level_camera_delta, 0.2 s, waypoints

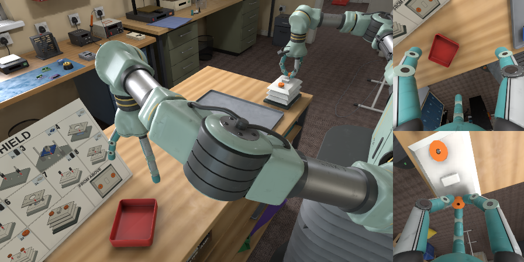R 400 542 1066, 0 100 0, -3 0 100, 20, tips 0 -18 146, 15 9 146, -16 9 147. L -150 435 456, 0 100 0, 54 0 84, 142, tips 0 82 147, 71 -41 147, -71 -41 147. Base. Camera 655, -3 62 78, 100 5 0

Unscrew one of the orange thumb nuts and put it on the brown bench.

R500498499500486500485t500507497i490494495m510493495 L500500500 B500500500
